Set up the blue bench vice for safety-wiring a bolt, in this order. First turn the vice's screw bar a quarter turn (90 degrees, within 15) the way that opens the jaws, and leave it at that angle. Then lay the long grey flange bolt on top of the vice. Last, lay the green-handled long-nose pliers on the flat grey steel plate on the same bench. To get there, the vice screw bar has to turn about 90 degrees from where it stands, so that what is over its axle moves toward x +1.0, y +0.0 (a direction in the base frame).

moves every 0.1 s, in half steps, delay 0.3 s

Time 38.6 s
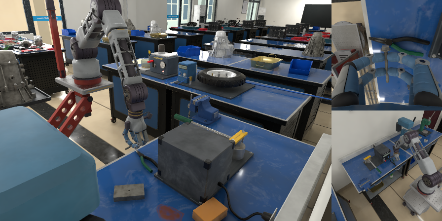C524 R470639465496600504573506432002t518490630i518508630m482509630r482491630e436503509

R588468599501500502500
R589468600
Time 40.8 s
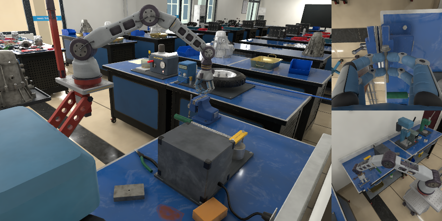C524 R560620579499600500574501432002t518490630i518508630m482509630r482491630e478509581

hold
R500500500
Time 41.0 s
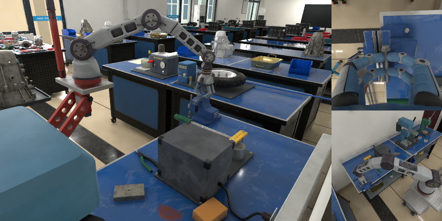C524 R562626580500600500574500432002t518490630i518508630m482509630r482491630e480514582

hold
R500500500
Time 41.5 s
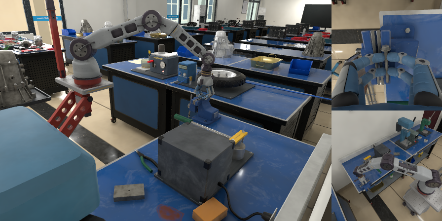C524 R561628580500600500574500432002t518490630i518508630m482509630r482491630e481516582

hold
Rt500499499i500501499m500501499r500499499
Rt500499499m500501499r500499499
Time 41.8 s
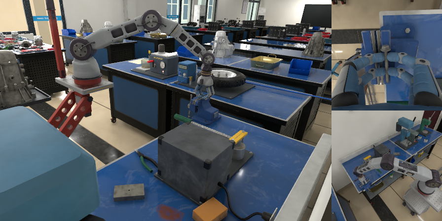C524 R561628580500600500574500432003t518489630i518509630m482509631r482490630e481516582

Rt500495500i500505500m500505500r500495500
Rt500493500i500508500m500507500r500493500
Rt500495501r500494501
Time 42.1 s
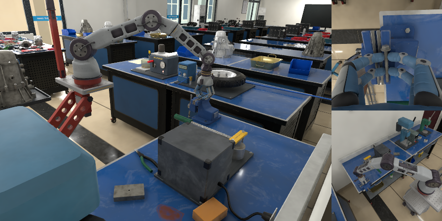C524 R561628580500600500574500432005t518488630i518510630m482510630r482489630e481516582

hold
Ri500502501m500502501
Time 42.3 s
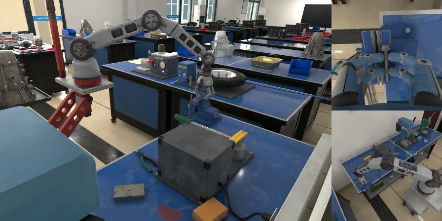C524 R561628580500600500574500432008t518487629i518511630m482511630r482488630e481516582

hold
hold
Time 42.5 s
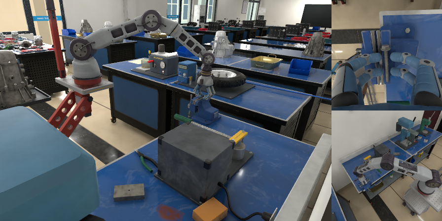C524 R561628580500600500574500432018t518482630i518516630m482516630r482483630e481515582

hold
R500494500t500497500i500503500m500503500r500497500
R500486500t500494500i500506500m500507500r500493500
R500466500t500490500i500510500m500510500r500490500
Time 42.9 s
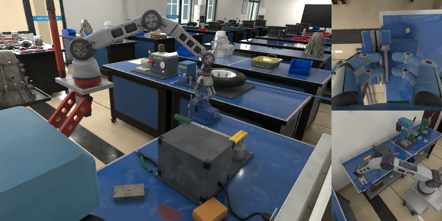C524 R561628580500600500574500432020t518482630i518518631m482518631r482482631e481515582

R495450494500498500500
R478440469501490502500t500495501
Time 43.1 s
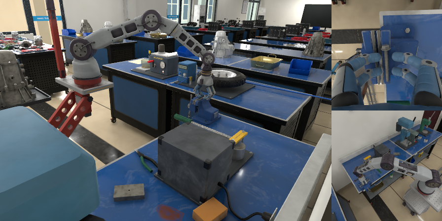C524 R561627580500600500574500432023t518481630i518519631m482519631r482481631e481515582

R459442438502480503500t500498500
R439456413504474505500r500499500
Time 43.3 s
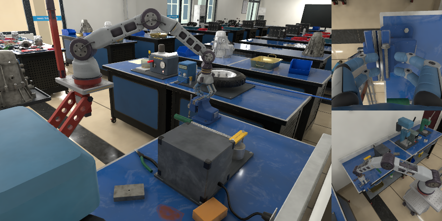C524 R561623580500600500574500432034t518475630i518525631m482525631r482475631e480514582

R426472403505468506500
R418490396504466505500
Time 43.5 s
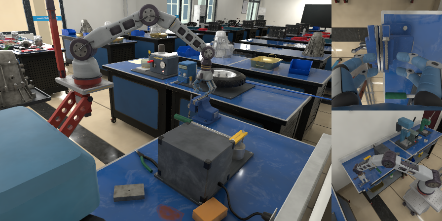C524 R559617576500600501577501436040t518472631i518528631m482528631r482472631e478509581

R417500395504464502500
R417514395503464500500
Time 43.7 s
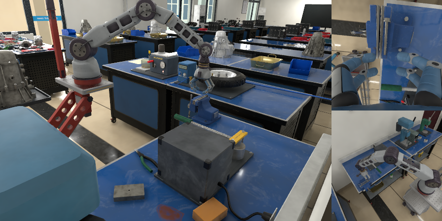C524 R552613567498600502582503444041t518471630i518528631m482528631r482472631e474502576

R417522395501464502500
R420524395501464502500
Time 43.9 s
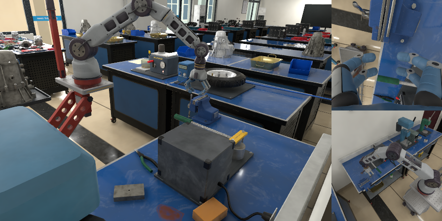C524 R544612556497600503589504454041t518471630i518528631m482528631r482472631e470497570

R423522393500464500500
R424522394502464499500
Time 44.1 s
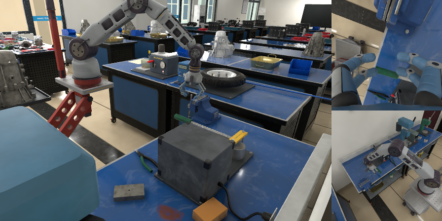C524 R536614546496600504594505466041t518471630i518528631m482528631r482472631e466494564

R424526397502464499500
R421530400500464500500
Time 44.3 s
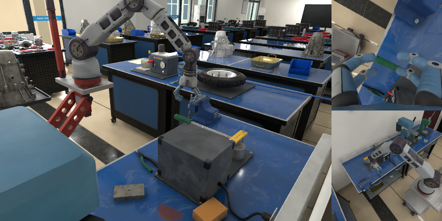C524 R528616535496600504598505478041t518471630i518528631m482528631r482472631e464492558

R417532402499466498500
R416536403499466498500
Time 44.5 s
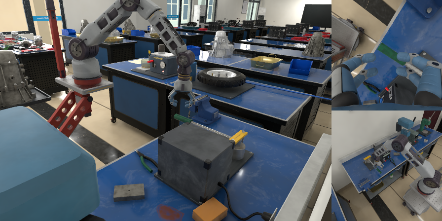C524 R520619524496600504599504491041t518471630i518528631m482528631r482472631e460491551

R417540405499464498500
R419546404499464498500
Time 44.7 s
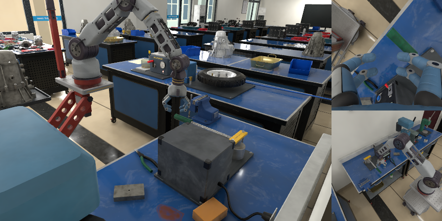C524 R512622514496600504600504504041t518471630i518528631m482528631r482472631e457491545

R420548402498466497500
R420548402498466497500
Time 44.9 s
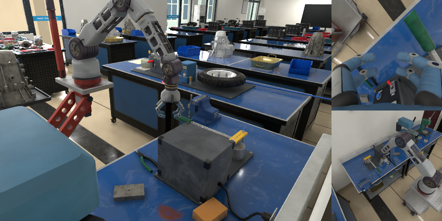C524 R503625504496600503599503515041t518471630i518528631m482528631r482472631e454492539

R422542404498466497500
R427538410498468497500
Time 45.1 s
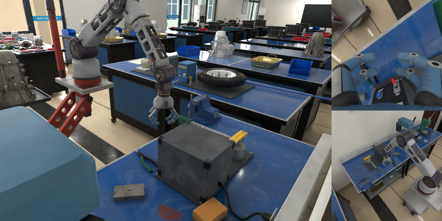C524 R495630494497600503596502528041t518471630i518528631m482528631r482472631e451494532

R434534422498472497500
R448526444496478498500
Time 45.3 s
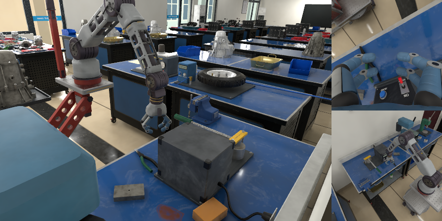C524 R487635484498600502592501539041t518471630i518528631m482528631r482472631e448497525

R463516463496484498500
R482508484
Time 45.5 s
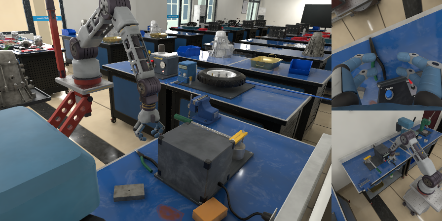C524 R480639475499600501587500549041t518471630i518528631m482528631r482472631e444500518

hold
hold
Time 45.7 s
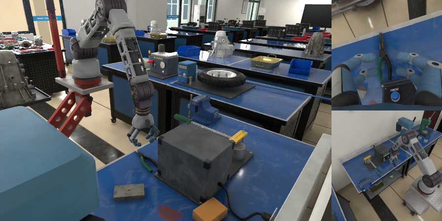C524 R475641470500600500583500555041t518471630i518528631m482528631r482472631e441502514

hold
hold
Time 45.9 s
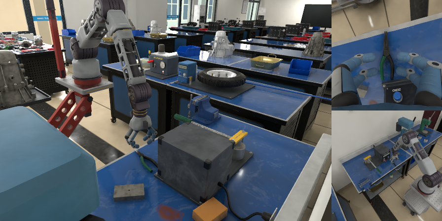C524 R474642468500600500582500557041t518471630i518528631m482528631r482472631e439503512

R500524497
R499550496
R500570497
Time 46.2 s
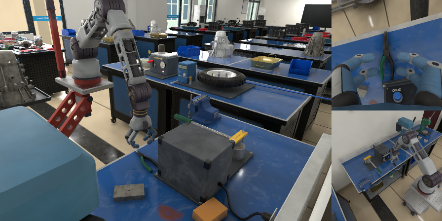C524 R474642468500600500582500557041t518471630i518528631m482528631r482472631e439503512

R500568500
R500558500
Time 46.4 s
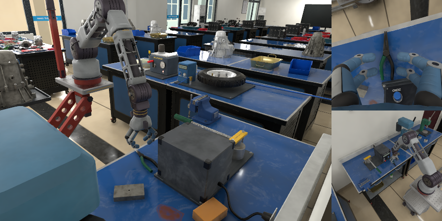C524 R474643468500600500582500557041t518471630i518528631m482528631r482472631e440504512

R500540500
R500520500
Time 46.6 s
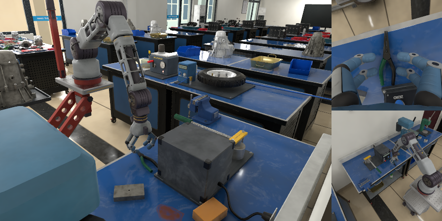C524 R474650468500600500582500557041t518471630i518528631m482528631r482472631e441509509

hold
hold
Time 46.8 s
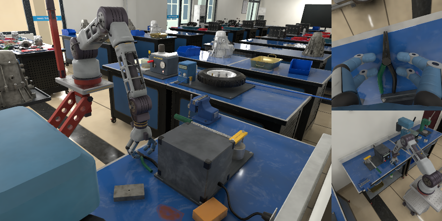C524 R474656468500600500582500557041t518471630i518528631m482528631r482472631e443514508

hold
Rt500504500i500496500m500496500r500504500
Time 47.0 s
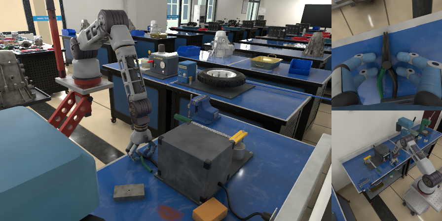C524 R474659468500600500582500557041t518471630i518528631m482528631r482472631e443516507

Rt500506500i500495500m500495500r500505500
Ri500495500m500495500r500505500
Ri500495500m500495500r500505500
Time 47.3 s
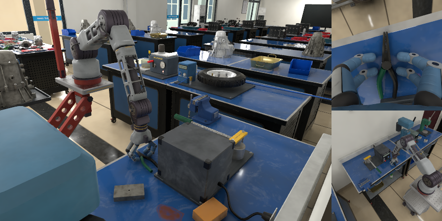C524 R474659468500600500582500557041t518471630i518528631m482528631r482472631e443516507

Rt500502500i500495500m500495500r500505500
Ri500495500m500499500r500500499
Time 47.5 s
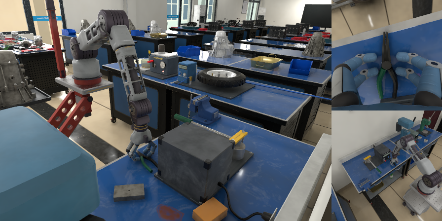C524 R474659468500600500582500557035t518474630i518526631m482526631r482474631e443516507

Rt500502500i500495499m500500499r500500499
Rt500503500i500495499
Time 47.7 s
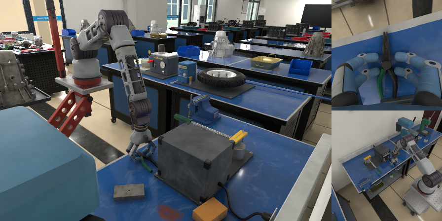C524 R474659468500600500582500557030t518477630i518523631m482524631r482476631e443516507

Rt500504500i500495500
Ri500495500
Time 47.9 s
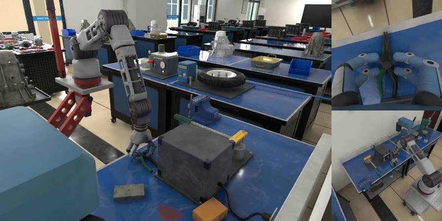C524 R474659468500600500582500557026t518478630i518520631m482523632r482477631e443516507

Rt500503500i500495500
Rt500503500i500501500
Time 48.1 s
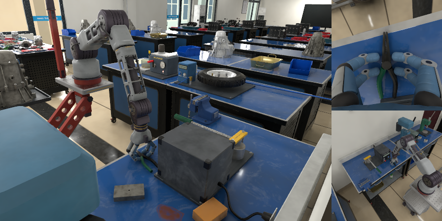C524 R474659468500600500582500557022t518479630i518517630m482523631r482476631e443516507

Ri500501500
Rt500499499i500497498m500497499r500503499
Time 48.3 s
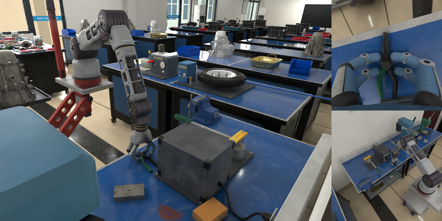C524 R474659468500600500582500557017t518482630i518515631m482524631r482476630e443516507

Rt500502498i500490496m500491497r500509497
Rt500506496i500486493m500486494r500514494
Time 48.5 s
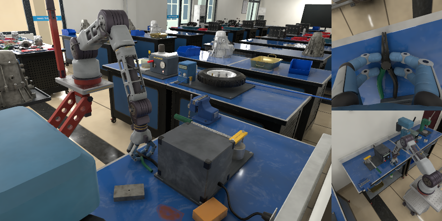C524 R474659468500600500582500557015t518483631i518513631m482523631r482476630e443516507

Rt500508495i500486492m500486493r500514493
Rt500507496i500488493m500487494
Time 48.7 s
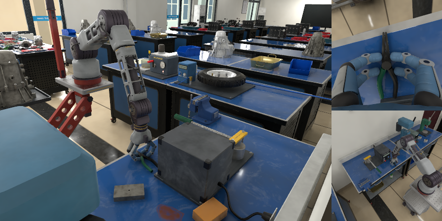C524 R474659468500600500582500557015t518483631i518514631m482523630r482476630e443516507

hold
Rr500514494
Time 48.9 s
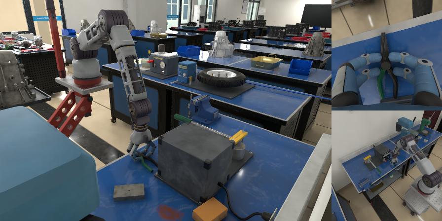C524 R474659468500600500582500557012t518483630i518511630m482521630r482477630e443516507

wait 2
R500494500
R500486500
R500474500
R502466499
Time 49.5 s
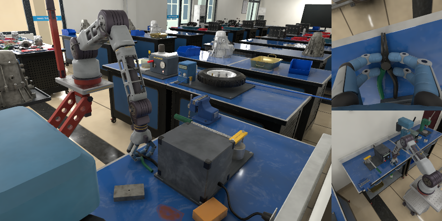C524 R474659468500600500582500557011t518484629i518511630m482521630r482478630e443516507

R500468500
R500476500
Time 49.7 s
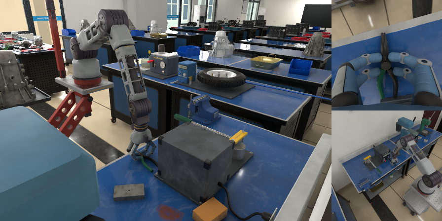C524 R474658468500600500582500557011t518484629i518511630m482521630r482478630e443515507

R500488500
R502494499
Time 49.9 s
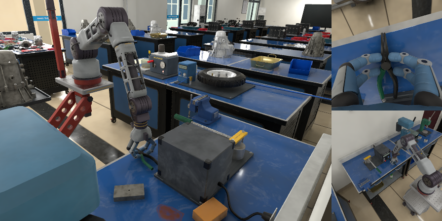C524 R474655468500600500582500557011t518484629i518511630m482521630r482478630e442512508

hold
hold
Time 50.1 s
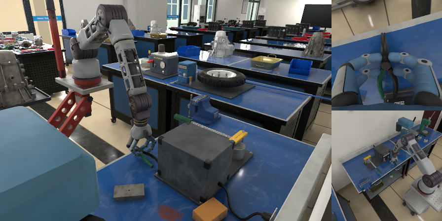C524 R474652468500600500582500557011t518484629i518511630m482521630r482478630e442510509

hold
R480492491500496500500
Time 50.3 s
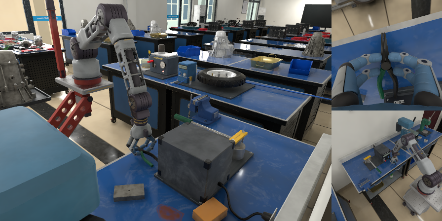C524 R474652468500600500582500557011t518484629i518511630m482521630r482478630e442510509

R458482479501492502500
R431472465504486502500
R420468451507478502500
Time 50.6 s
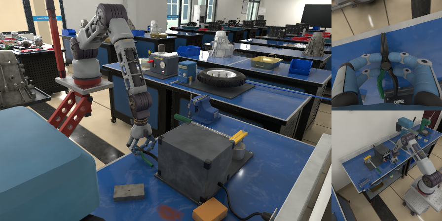C524 R474651468500600500582500557011t518484629i518511630m482521630r482478630e442510509

R423470426507466502500
R442474401506456501500
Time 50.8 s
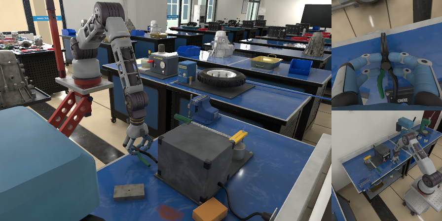C524 R469649465499600501580500560011t518484629i518511630m482521630r482478630e439509508

R469482387503448500500
R491486385500444497500
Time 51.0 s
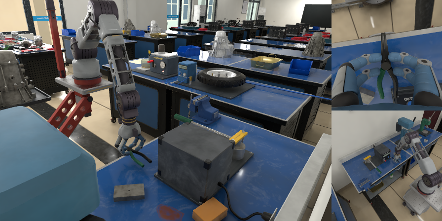C524 R460646460498600503574499567011t518484629i518511630m482521630r482478630e434507505

R508488391499440498500
R512488396498440497500
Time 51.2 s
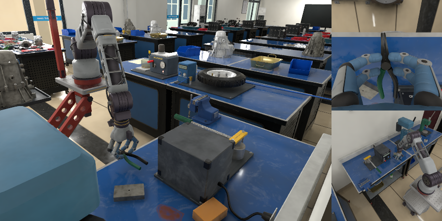C524 R455644449498600505562497578011t518484629i518511630m482521630r482478630e428508501

R516490398498442497500
R516492398496444495500
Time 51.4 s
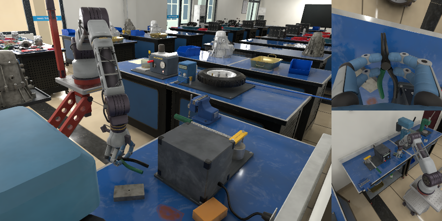C524 R455642437498600505545497589011t518484629i518511630m482521630r482478630e426514497

R514506405493446495500
R508524417493450495500
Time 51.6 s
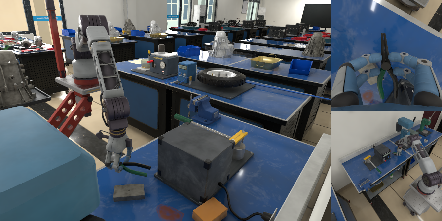C524 R456641427497600504525497597011t518484629i518511630m482521630r482478630e426521494

R506548449495468497500
R502562480
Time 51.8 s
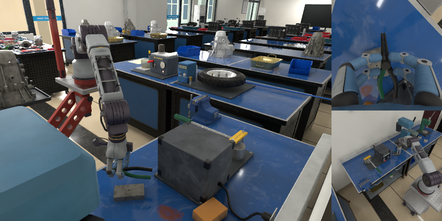C524 R458641417498600503506497600011t518484629i518511630m482521630r482478630e425530491

R503554498
R502536499499500498500
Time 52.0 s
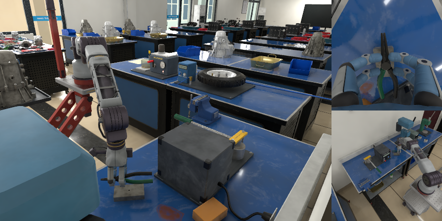C524 R459644409499600501489499599011t518484629i518511630m482521630r482478630e425541488

R502516499
R500506500499500498500
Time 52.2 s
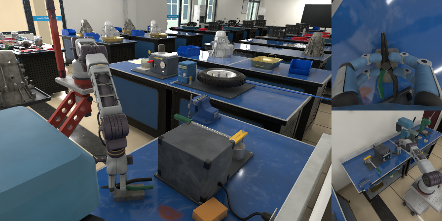C524 R459651408499600501487499599011t518484629i518511630m482521630r482478630e425550487

hold
hold
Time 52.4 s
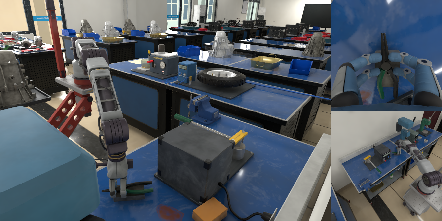C524 R459654408500600500487500599011t518484629i518511630m482521630r482478630e425553487

hold
Rt500503499i500494497m500493497r500507497
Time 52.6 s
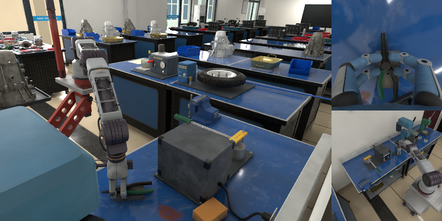C524 R459654408500600500487500599011t518484629i518511630m482521630r482478630e425554487

Rt500500499i500499500m500499500r500501500
Rt500499500i500501500m500501500r500499500
hold
Rt500499500i500501500m500501500r500499500
